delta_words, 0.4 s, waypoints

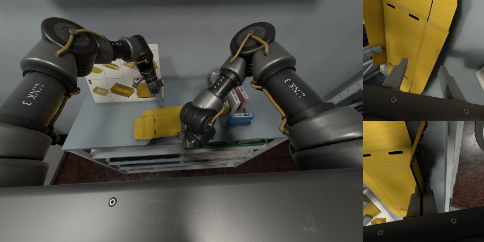R 0 546 259, -32 87 38, 12 44 -89, 2. L -106 505 436, 34 83 -44, -12 50 86, 56. Base. Head -3 58. Camera 583, 0 85 53, 100 0 0

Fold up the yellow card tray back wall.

R right 0 tipaway 0 close 2 L right 1 down 18 near 3 B500500500
